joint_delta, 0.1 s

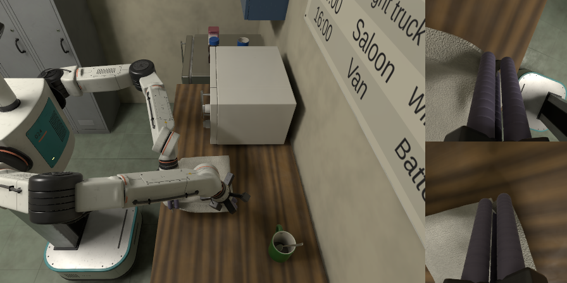R joints 122 24 35 77 115 44 172, 809 -199 939, 40 15 -90, 46 -89 6, 9. L joints 94 10 88 85 -62 -70 39, 590 -215 963, 5 -49 -87, -81 -53 25, 10. Torso joints 704. Camera 725 -676 1842, 1 66 -75, 100 -1 0

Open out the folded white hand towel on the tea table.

R497501468503476484506495 L475443490454467524503496 T501
